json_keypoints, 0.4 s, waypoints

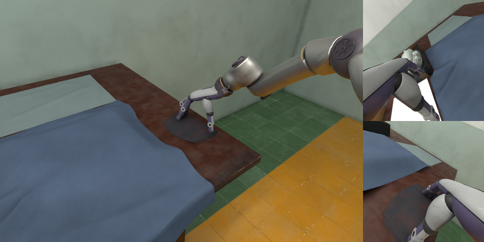R 667 -386 21, -1 20 -98, 98 19 3, 106, tips 16 -12 135, 28 115 137, 5 116 138, -18 116 134. L 599 290 183, 0 0 -100, -100 0 0, 106, tips 17 12 136, 28 -115 137, 6 -116 138, -18 -116 134. Camera 202 141 502, 59 -58 -56, -69 -72 3
{"right": {"points": [667.7, -409.8, 138.5, 605.3, -398.0, 18.9, 728.6, -374.2, 22.9], "thumb": [16.0, -12.3, 135.4], "index": [28.4, 115.2, 137.1], "middle": [5.5, 115.6, 137.9], "ring": [-17.7, 116.3, 133.8]}, "left": {"points": [599.4, 290.4, 303.1, 536.6, 290.4, 183.1, 662.2, 290.3, 183.1], "thumb": [16.5, 12.1, 135.8], "index": [28.4, -114.9, 137.3], "middle": [5.5, -115.6, 137.8], "ring": [-17.6, -116.0, 133.8]}}

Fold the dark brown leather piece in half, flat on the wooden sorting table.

{"right": {"points": [669.3, -409.2, 124.4, 606.4, -397.2, 5.0, 729.6, -373.3, 8.6], "thumb": [17.0, -12.3, 135.4], "index": [28.2, 114.7, 137.5], "middle": [5.5, 115.5, 138.0], "ring": [-17.6, 115.5, 133.8]}, "left": {"points": [599.5, 290.4, 303.0, 536.7, 290.4, 183.0, 662.3, 290.4, 183.0]}}
